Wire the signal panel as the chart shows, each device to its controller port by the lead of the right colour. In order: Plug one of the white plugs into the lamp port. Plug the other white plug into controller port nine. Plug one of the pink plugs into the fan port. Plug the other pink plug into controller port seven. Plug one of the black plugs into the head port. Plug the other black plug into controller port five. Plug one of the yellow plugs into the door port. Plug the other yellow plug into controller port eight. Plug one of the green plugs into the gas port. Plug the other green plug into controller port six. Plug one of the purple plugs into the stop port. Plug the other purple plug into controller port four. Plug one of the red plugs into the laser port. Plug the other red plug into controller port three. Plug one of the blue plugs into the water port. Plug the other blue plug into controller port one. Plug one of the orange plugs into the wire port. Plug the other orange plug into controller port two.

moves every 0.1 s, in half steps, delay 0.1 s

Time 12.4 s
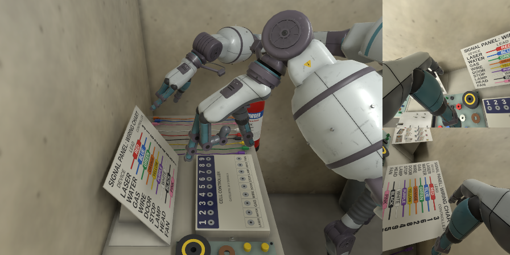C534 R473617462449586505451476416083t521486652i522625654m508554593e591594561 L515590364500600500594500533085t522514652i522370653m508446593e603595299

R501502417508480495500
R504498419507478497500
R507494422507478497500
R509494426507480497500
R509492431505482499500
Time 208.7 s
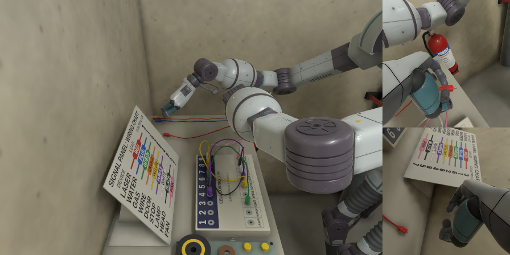C534 R469651504435572525460497408009t524538633i526579635m509554593e610640557 L555660478512599498480500402000t524457632i529428636m509444579e559581348

R517552515508502510500 L502486438508518530500e522470432
R517552515508504510500 L503490441508516530500
R519560519510504511500 L503494453508514526500t502489495i501512493
R520562521509504512500 L501496468506510517500t501493497i499509495m500500499
R515544514507502509500 L499498483502506508500t501494498i499507496
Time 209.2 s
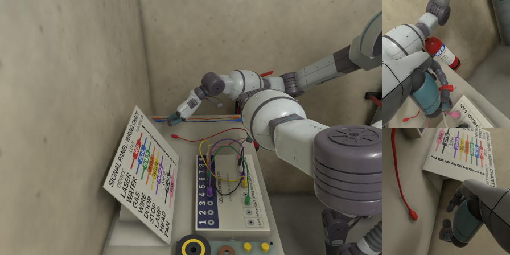C534 R474667509430563533458500409009t524538633i526579635m509554593e623648559 L554657463485599506466501406000t524457632i528428636m509444579e565573329

Lt501495498i500506497
hold
L500502500
hold
R500500500
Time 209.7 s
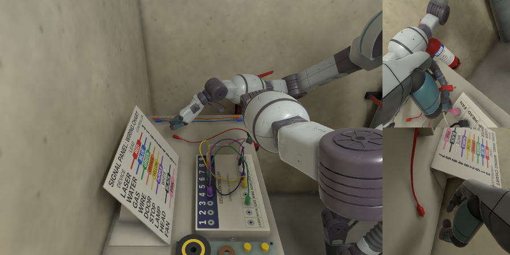C534 R475669510429561534457500410009t524538633i526579635m509554593e625650559 L554657463484598506465500406001t524457633i527428636m509444578e566573328

hold
R500500500 L501498498
hold
hold
hold
R505524496502508504500
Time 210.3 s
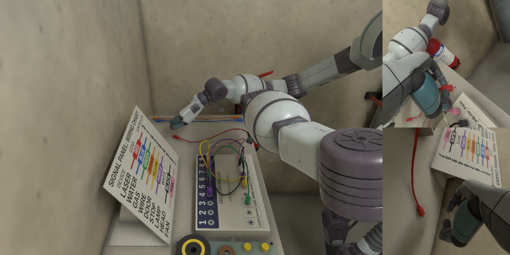C534 R475669510429561534457500410009t524538633i526579635m509554593e625650559 L555657462484598506465500406001t524457633i527428636m509444578e566573328

R507546492503514507500
R508560491503514507500
R502548497503510507500
R502544497
R503542499
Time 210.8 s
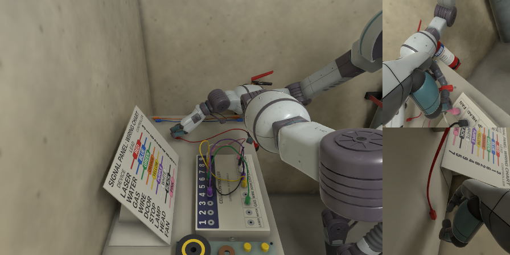C534 R476681509430558541449500414009t524538633i526579635m509554593e629659551 L555657462484598506465500406001t524457633i527428636m509444578e566573328

R500534500
R500528500
R500522500
R500518500
R500510500
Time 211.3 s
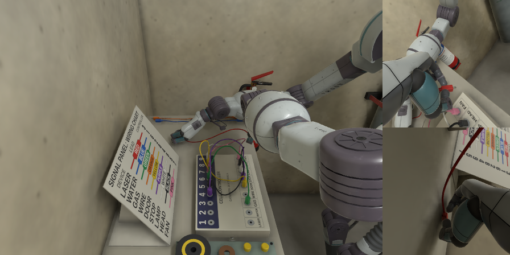C534 R476688509429557542449500414009t524538633i526579635m509554593e631660550 L555657462484598506465500406001t524457633i527428636m509444578e566573328

R500504500
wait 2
R500502500t500502500i500497500
Rt500504500i500495500
R500504500500498500500i501495500
Rt500504500i501495500
